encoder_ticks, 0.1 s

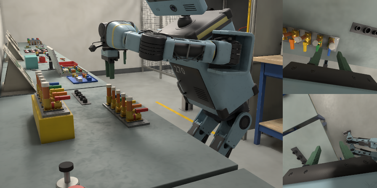R joints 115 97 -67 132 -76 105 -44, 308 -432 162, 0 0 -100, -99 16 0, 60. L joints 124 -1 -81 79 -86 100 80, 478 -74 158, 0 0 -100, -1 -100 0, 48. Torso joints 391. Base. Camera 878 1204 408, -39 -89 -25, -91 40 -1
3359,3149,1290,3548,1187,3243,1550,60,3456,2040,1130,2944,1068,3187,2954,48,391,0,0,2048

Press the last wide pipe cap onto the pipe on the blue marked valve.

3359,3149,1290,3548,1187,3243,1550,60,3461,2058,1138,2975,1077,3196,2912,48,391,0,0,2048
